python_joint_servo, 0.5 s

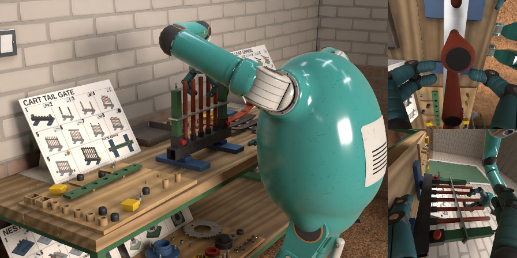R joints 69 80 -124 116 45 70 -10, 287 -174 961, 23 95 21, -23 -16 96, 126, tips 0 -75 146, 12 74 147, -12 74 147. L joints 116 34 -83 85 -69 87 -104, 439 -27 1077, 0 0 -100, -100 -2 0, 46, tips 0 33 130, 12 -31 131, -12 -31 130. Torso joints 482. Base. Camera -721 1568 1523, 58 -77 -28, -80 -60 -1
right.servo_j([1.210, 1.405, -2.167, 2.031, 0.787, 1.227, -0.182])
right.gripper.move(0.126)
right.move_thumb(0.000, -0.075, 0.146)
right.move_index(0.012, 0.074, 0.147)
right.move_middle(-0.012, 0.074, 0.147)
left.servo_j([2.024, 0.589, -1.442, 1.482, -1.200, 1.519, -1.821])
left.gripper.move(0.046)
left.move_thumb(0.000, 0.033, 0.130)
left.move_index(0.012, -0.031, 0.131)
left.move_middle(-0.012, -0.031, 0.130)
torso.move(0.482)
base.move(0.000, 0.000, 0.000)

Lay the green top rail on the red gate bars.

left.servo_j([2.105, 0.599, -1.383, 1.392, -1.135, 1.637, -1.864])
left.gripper.move(0.047)
left.move_index(0.012, -0.032, 0.131)
